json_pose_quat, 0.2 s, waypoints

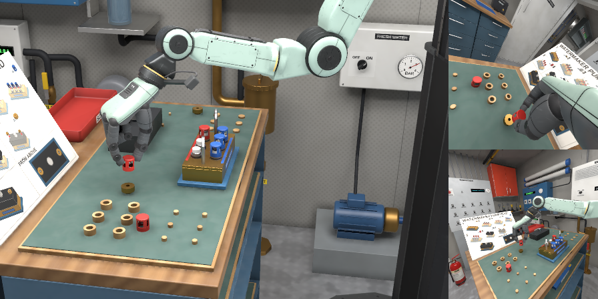R 701 144 96, 3 1 -100, 91 42 3, 9, tips 19 36 148, 21 76 150, 8 53 77, -13 50 69. Base. Camera 672 1443 720, -12 -90 -43, -99 13 1
{"arm": {"position": [0.701, 0.144, 0.096], "rotation": [0.009, 0.540, 0.842, 0.011], "gripper": 0.009, "thumb": [0.019, 0.036, 0.148], "index": [0.021, 0.076, 0.150], "middle": [0.008, 0.053, 0.077], "ring": [-0.013, 0.050, 0.069]}, "base": [0.000, 0.000, 0.000]}

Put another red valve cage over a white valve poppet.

{"arm": {"position": [0.659, 0.120, 0.107], "rotation": [0.004, 0.539, 0.843, 0.007], "gripper": 0.000, "thumb": [0.020, 0.046, 0.146], "index": [0.022, 0.067, 0.148], "middle": [0.008, 0.054, 0.076], "ring": [-0.013, 0.050, 0.068]}}
